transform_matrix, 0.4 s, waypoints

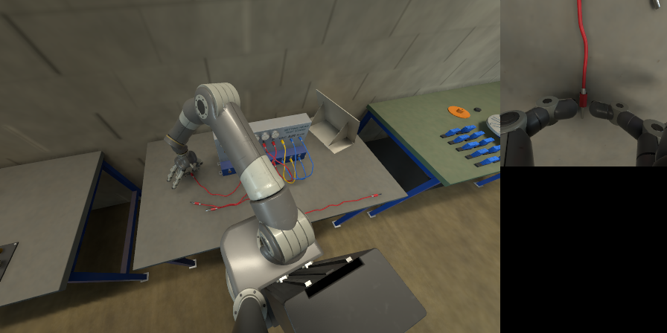R 613 236 856, -2 5 -100, -29 96 5, 14, tips 0 -20 157, 30 123 158, 0 17 158, -30 123 158. Base. Head -24 56. Camera 5 128 1697, 51 -22 -83, -40 -91 0
matrix: -0.956 -0.292 -0.018 0.613 -0.293 0.955 0.047 0.236 0.004 0.051 -0.999 0.856; gripper: 0.014; thumb: 0.000 -0.020 0.157; index: 0.030 0.123 0.158; middle: 0.000 0.017 0.158; ring: -0.030 0.123 0.158
base: 0.000 0.000 0.000
head: -0.416 0.986

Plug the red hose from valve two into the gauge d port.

matrix: -0.956 -0.292 -0.016 0.613 -0.293 0.955 0.048 0.237 0.001 0.051 -0.999 0.816; gripper: 0.012; thumb: 0.000 -0.021 0.157; index: 0.030 0.125 0.157; middle: 0.000 0.019 0.160; ring: -0.030 0.124 0.156
